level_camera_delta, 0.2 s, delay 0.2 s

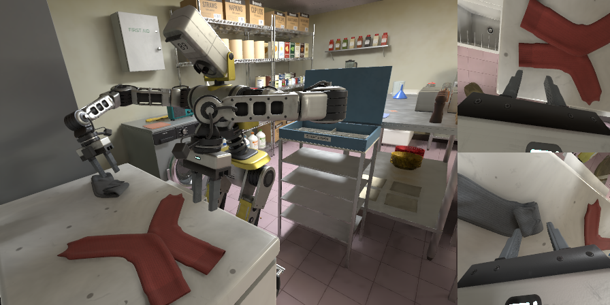R -470 331 775, 33 94 -5, 94 -33 -11, 52. L -74 283 457, -12 98 -13, -73 1 68, 45. Base. Camera 1266, -2 34 94, 100 6 0

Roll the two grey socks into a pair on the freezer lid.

R522510495504497532500 L500500500 B500500500
